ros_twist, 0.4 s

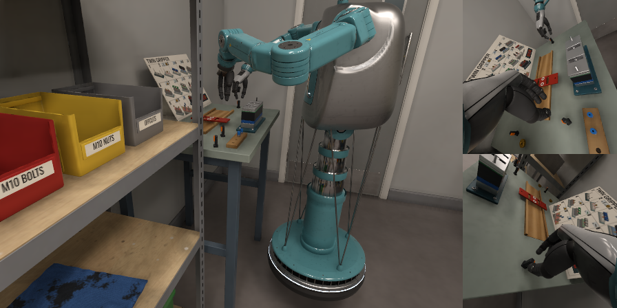R 450 -335 915, 0 0 -100, 64 76 0, 14, tips 15 26 125, 15 67 125, 6 43 75. L 455 147 1004, 0 2 -100, -42 91 2, 21, tips 15 -29 125, 23 -64 126, 6 -65 126. Base. Camera 294 1220 1210, 11 -92 -37, -99 -13 3

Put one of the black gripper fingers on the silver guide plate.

right_twist: {linear: {x: 0.002, y: 0.000, z: -0.006}, angular: {x: 0.00, y: 0.01, z: 0.01}}
right_gripper: {position: 0.014}
right_thumb: {thumb_x: 0.000, thumb_y: 0.000, thumb_z: 0.000}
right_index: {index_x: 0.000, index_y: 0.000, index_z: 0.000}
right_middle: {middle_x: 0.000, middle_y: 0.000, middle_z: 0.000}
left_twist: {linear: {x: 0.000, y: 0.000, z: 0.000}, angular: {x: 0.00, y: 0.00, z: 0.00}}
left_gripper: {position: 0.021}
left_thumb: {thumb_x: 0.000, thumb_y: 0.000, thumb_z: 0.000}
left_index: {index_x: 0.000, index_y: 0.000, index_z: 0.000}
left_middle: {middle_x: 0.000, middle_y: 0.000, middle_z: 0.000}
cmd_vel: {linear: {x: 0.000, y: 0.000}, angular: {z: 0.000}}
